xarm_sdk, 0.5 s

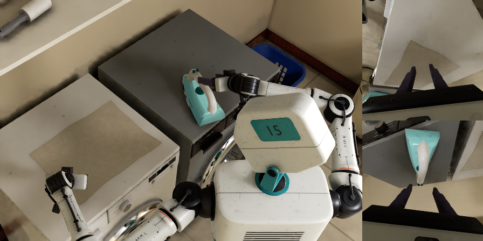R 626 127 197, 68 42 -60, -40 90 17, 70. L 253 615 71, 57 -4 -82, 6 100 0, 46. Camera -664 366 1567, 62 -7 -78, -3 -100 7
right.set_servo_cartesian([626.3, 126.7, 197.3, 163.8, 51.2, -168.5])
right.set_gripper_position(466)
left.set_servo_cartesian([252.5, 614.7, 70.7, 180.0, 35.1, 176.4])
left.set_gripper_position(305)

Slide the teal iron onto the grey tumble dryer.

right.set_servo_cartesian([631.5, 121.1, 197.8, 164.1, 50.8, -169.7])
